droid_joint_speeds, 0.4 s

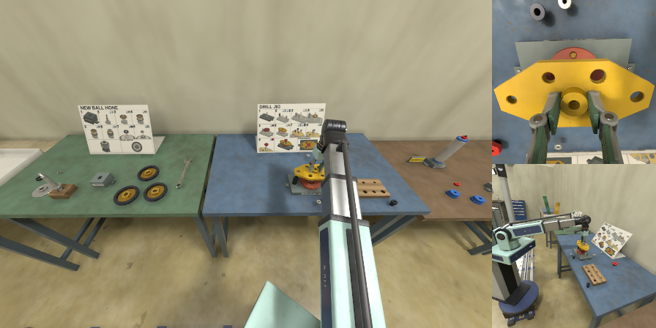R joints -22 103 108 108 0 -102 -14, 664 242 134, 0 0 -100, -58 82 0, 33. Torso joints 574. Base. Camera 22 216 716, 58 40 -71, 56 -83 0

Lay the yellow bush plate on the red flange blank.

[0.00, -0.03, -0.003, -0.003, 0.00, 0.03, 0.00, 0.75, 0.000, 0.000, 0.000, 0.000]
